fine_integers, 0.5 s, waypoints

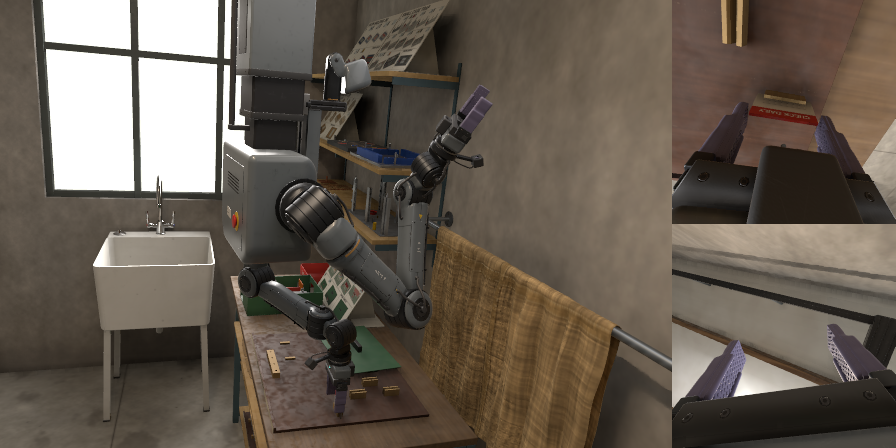R 394 -308 925, 26 -46 85, 53 80 27, 94. L 207 -81 53, 0 0 -100, -13 -99 0, 80. Base. Camera -350 -1248 914, 39 89 -25, 92 -38 8
39435,-30774,92525,4003,3913,-5040,9400,20677,-8101,5343,31336,-2042,5,7970,0,0,0

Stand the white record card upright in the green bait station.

39435,-30778,92529,4003,3912,-5041,9400,20723,-8057,7006,31338,-2046,0,5928,11,-2,-1
